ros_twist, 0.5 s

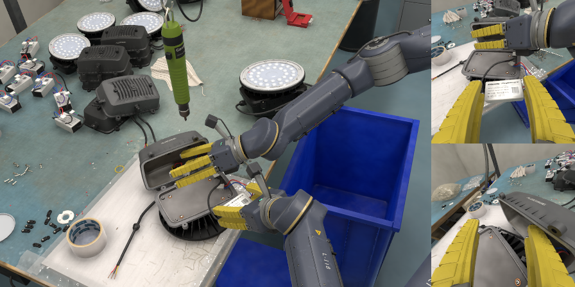R 714 344 100, 73 58 -36, 46 -81 -37, 88. L 531 352 101, 80 -18 -58, -22 -98 0, 77. Camera 80 889 964, 49 -53 -69, -78 -62 -8

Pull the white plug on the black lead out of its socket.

right_twist: {linear: {x: -0.131, y: -0.096, z: 0.081}, angular: {x: -0.49, y: 0.02, z: 0.15}}
right_gripper: {position: 0.088}
left_twist: {linear: {x: -0.022, y: 0.010, z: 0.000}, angular: {x: 0.00, y: 0.00, z: 0.00}}
left_gripper: {position: 0.054}
